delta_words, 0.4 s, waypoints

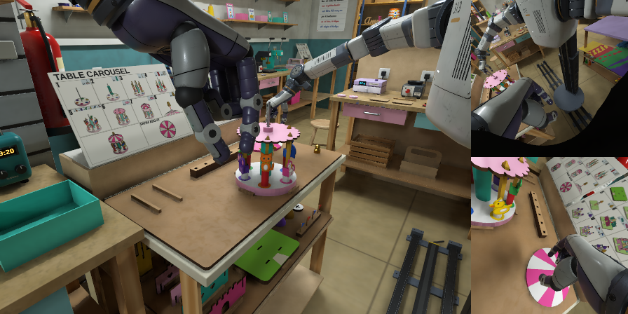R 173 339 1166, 0 100 1, -98 0 -21, 27, tips 15 18 124, 15 76 125, 6 44 74, -10 40 66, -21 40 60. L -2 88 240, 23 94 -24, -73 1 -69, 6, tips 15 -32 124, 15 -62 125, 7 -43 74, -10 -40 66, -21 -39 59. Base. Camera 471, 0 39 92, 100 0 0

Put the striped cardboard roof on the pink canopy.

R right 2 down 2 away 3 tipaway 0 open 1t500500500i500501500m500500500r500500499l499500500 L right 3 up 2 away 4 tipaway 0t500501500i500500500m500500500r500500500l499500500 B465413564
